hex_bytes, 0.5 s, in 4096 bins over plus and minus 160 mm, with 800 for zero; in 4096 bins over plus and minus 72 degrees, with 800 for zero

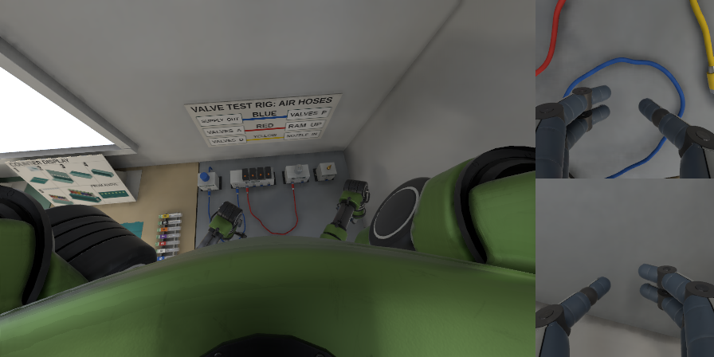R 386 906 159, -1 100 1, -51 -1 86, 29, tips 0 -24 146, 12 23 147, -12 23 147. L -162 906 85, 6 99 12, -46 14 -88, 29, tips 0 24 146, 12 -23 147, -12 -23 146. Base. Head -5 69. Camera 1819, 0 93 36, 100 0 0

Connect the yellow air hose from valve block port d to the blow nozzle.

9493088757F87F8A23C468008008008008008008008008008A2B1F7D87627E4616C53800800800800800800800800800800800800800800
